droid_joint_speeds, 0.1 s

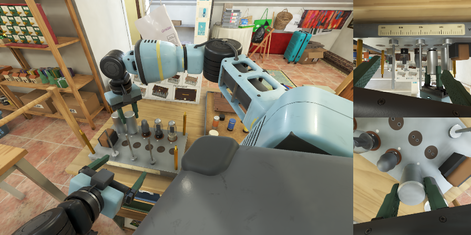R joints -53 131 77 87 98 -86 52, 562 -326 961, 0 0 -100, 26 97 0, 42. L joints 107 14 -99 117 -157 39 -129, 411 -170 954, 33 -83 -45, 94 26 20, 110. Torso joints 414. Base. Head -55 40. Camera 159 -70 1330, 44 -63 -64, -82 -57 0

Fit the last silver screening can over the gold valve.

[-0.18, 0.05, -0.12, -0.09, -0.02, 0.17, -0.06, 0.67, -0.22, 0.00, -0.07, -0.10, -0.15, -0.09, 0.01, 0.00, 0.057, 0.000, 0.000, 0.00, 0.00, 0.00]
